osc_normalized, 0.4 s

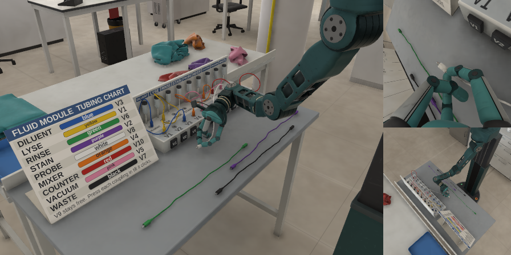R 475 63 937, -2 65 -76, 19 -75 -64, 14, tips 0 30 107, 7 4 148, -7 4 148. Base. Camera -168 782 1625, 59 -60 -54, -72 -69 0

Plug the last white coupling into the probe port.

[-0.104, 0.064, 0.156, -0.212, -0.273, -0.086, 0.82, 0.000, 0.002, -0.009, 0.000, 0.000, 0.000, 0.000, 0.000, 0.000, 0.000, 0.000, 0.000]
